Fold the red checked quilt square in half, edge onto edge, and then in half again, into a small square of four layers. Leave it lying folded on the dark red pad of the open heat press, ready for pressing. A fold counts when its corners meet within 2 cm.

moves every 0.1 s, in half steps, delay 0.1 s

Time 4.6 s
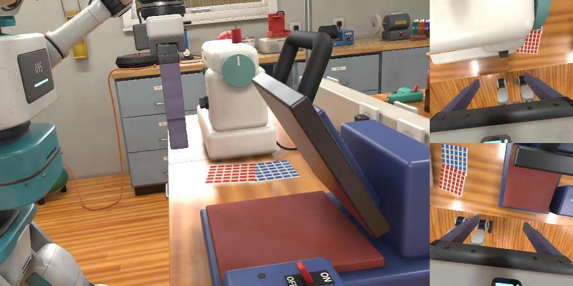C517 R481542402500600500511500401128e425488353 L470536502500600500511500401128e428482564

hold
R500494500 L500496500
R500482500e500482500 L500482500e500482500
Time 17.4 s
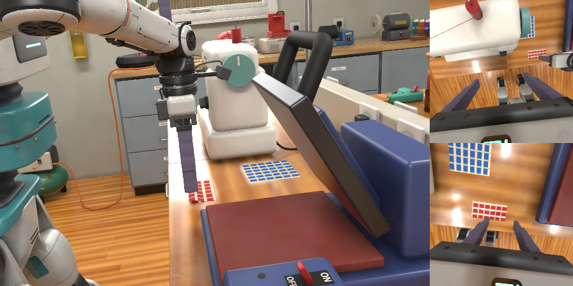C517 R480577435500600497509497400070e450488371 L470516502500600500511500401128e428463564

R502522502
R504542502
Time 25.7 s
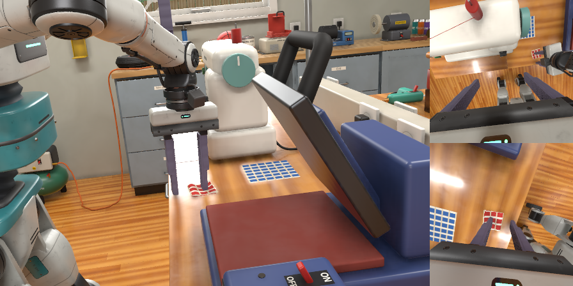C517 R478585446497600499403497475050e455490381 L469516502500600500511500401128e428463564

R464506495500510502500
R450506492500512502500
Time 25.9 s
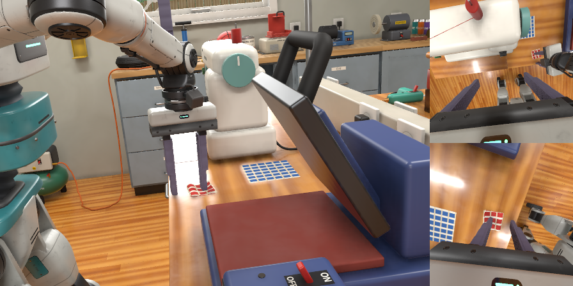C517 R475585445498600500402498479050e454490379 L470517502500600500511500401128e428463564

R444504490500514502500e491490484
R446504490500514504500
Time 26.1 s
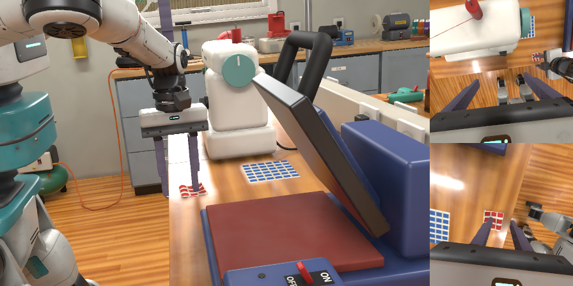C517 R470585445498600500402498482050e453489377 L470517502500600500511500401128e428463564

R456504492500512502500
R474494495500506492500
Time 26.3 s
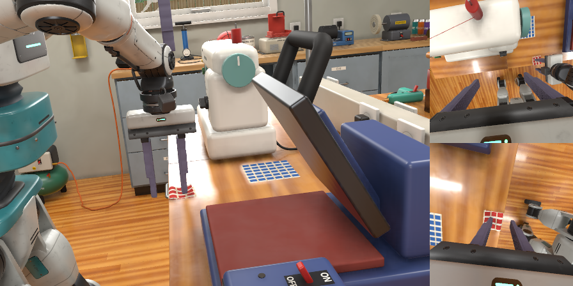C517 R464585444498600500401498488050e452488376 L470517502500600500511500401128e428463564

R492486498501502480506
R502488500503500468500
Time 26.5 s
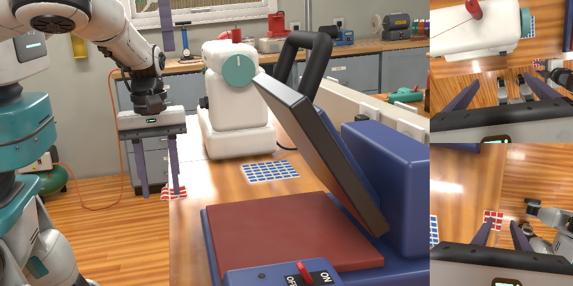C517 R463584444503600501401503489050e452486375 L470517502500600500511500401128e428463564

R504496500503500462512
R504502500503500460500
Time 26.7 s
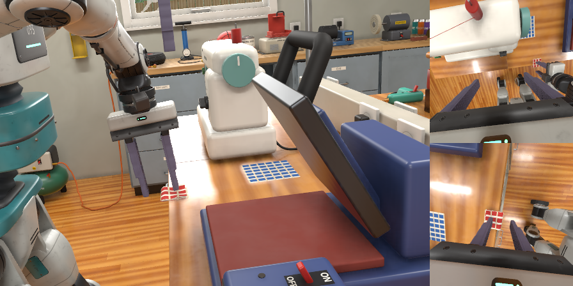C517 R463583444517599502402517489050e451485374 L470516502500600500511500401128e428463564

R508506500505500458513
R520510503505500458500
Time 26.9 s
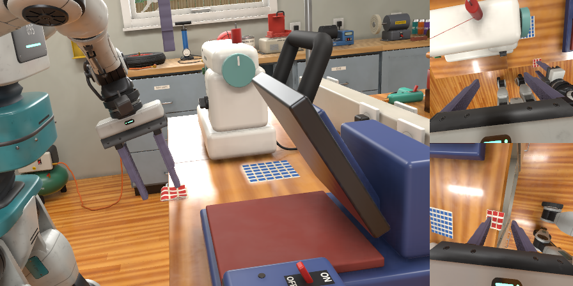C517 R464583443532595503406533489063e452487375 L470516502500600500511500401128e428463564

R532512505505500460500
R536512505505500466500e515532523
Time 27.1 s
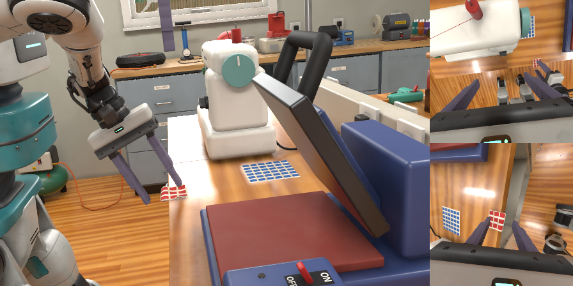C517 R467585444547588505412547490063e454491377 L470516502500600500511500401128e428463564

R532506505503500472493
R516488503503500484500
